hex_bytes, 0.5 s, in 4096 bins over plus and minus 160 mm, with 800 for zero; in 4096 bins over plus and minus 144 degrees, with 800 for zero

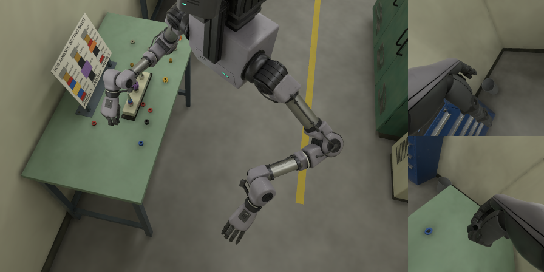R -383 1460 917, 0 100 0, -22 0 -97, 18, tips 15 29 124, 22 62 125, 5 62 125, -12 43 55, -28 40 51. L 167 1372 385, 0 100 0, 69 0 73, 96, tips 15 12 123, 26 -105 124, 5 -106 125, -16 -106 122, -40 -102 103. Base. Camera 1677, 3 87 50, 100 -3 0

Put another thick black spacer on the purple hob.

800800800800800800F7080080080080080080080080080080080080080080080080080080080080080000080080080080080080080080080080080080080080080067A6F17DA
